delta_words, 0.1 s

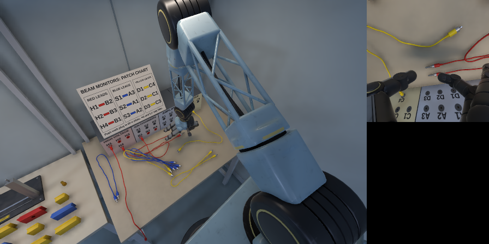R 4 857 688, 0 97 25, -96 7 -26, 46, tips 0 -37 161, 30 125 157, 0 32 161, -30 121 161. Camera 952, 0 75 67, 100 0 0

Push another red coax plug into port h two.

R left 7 up 5 near 8 tipaway 1 cw 21 tipleft 2 close 12t500504498i500500500m500494499r500505496
